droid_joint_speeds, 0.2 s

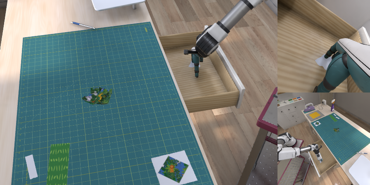R joints -41 -56 -123 123 -108 66 132, 157 -623 798, 4 3 -100, -82 -57 -4, 68, tips 15 -13 123, 16 97 126, 6 44 74, -10 40 66. Camera 1279 -161 1832, -58 -40 -71, -56 83 -2

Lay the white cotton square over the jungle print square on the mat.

[0.01, 0.04, 0.04, 0.03, 0.04, 0.01, 0.00, 0.32, 0.000, 0.000, 0.000, 0.000, 0.000, 0.000, 0.000, 0.000, 0.000, 0.000, 0.000, 0.000]
